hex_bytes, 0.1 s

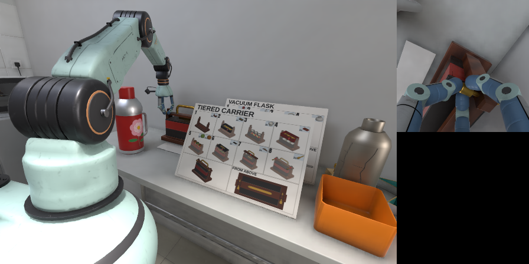R -178 221 997, 4 100 6, 50 -7 86, 8, tips 0 -9 146, 12 6 147, -13 6 147. Base. Camera 1238, 1 32 95, 100 -3 0

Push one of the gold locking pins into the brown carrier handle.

80D807800800800800FFF800800800800800800800800800800800800
